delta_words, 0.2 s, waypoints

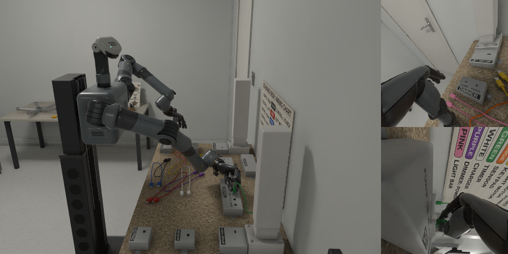R 199 738 1226, 0 44 -90, 94 -29 -15, 0, tips 17 35 124, 24 56 125, 6 45 64, -14 43 57. L -78 661 1813, 9 99 -6, -58 1 -81, 96, tips 17 13 122, 29 -106 123, 6 -107 125, -18 -107 121. Base. Camera 808, 0 34 94, 100 0 0

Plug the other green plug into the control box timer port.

R down 3 tipaway 0 open 1t511537481i498464477m500499500r500500500 L right 1 B500500500
